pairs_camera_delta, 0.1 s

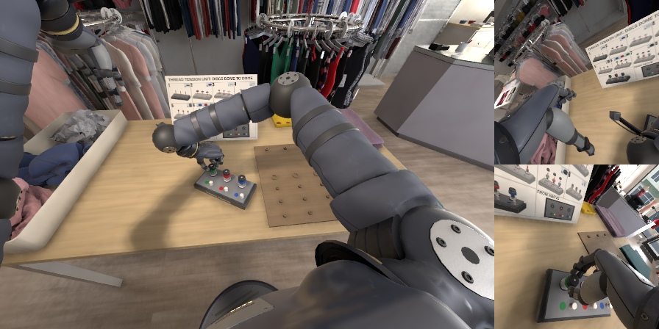R -134 4 618, 0 67 74, 73 -51 46, 22, tips 14 28 125, 24 64 125, 6 65 126, -10 41 65, -21 39 59. L -305 -175 389, 0 67 74, 47 65 -59, 96, tips 15 12 123, 21 -106 124, 4 -106 125, -13 -107 122, -28 -104 102. Base. Camera 547, 0 -67 -74

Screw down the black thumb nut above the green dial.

R: position x=+0 y=+0 z=+0 grip=+6 thumb thumb_x=+0 thumb_y=-3 thumb_z=+0 index index_x=+0 index_y=+4 index_z=+0 middle middle_x=+0 middle_y=+3 middle_z=+0 ring ring_x=+0 ring_y=+0 ring_z=+0 little little_x=+0 little_y=+0 little_z=+0 | L: position x=+0 y=+0 z=+0 | base forward=+0 left=+0 turn_left=+0.0
